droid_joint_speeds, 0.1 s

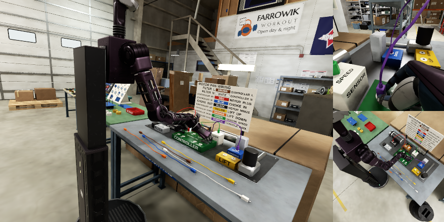R joints 14 13 -9 70 -35 -57 128, 545 -321 53, 64 -1 -77, -2 -100 0, 5, tips 16 28 104, 13 53 105, 5 38 52, -8 36 47, -19 35 42. Torso joints 883. Base. Camera -330 -875 463, 64 73 -24, 77 -64 8

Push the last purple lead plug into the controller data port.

[-0.50, 0.14, 0.11, 1.24, 0.29, -0.63, -0.45, 0.81, -0.016, -0.022, 0.000, 0.000, 0.000, 0.000, 0.000, -0.030, 0.020, 0.002, -0.022, 0.022, 0.001, -0.016, 0.025, 0.008, 0.000, 0.000, 0.00]
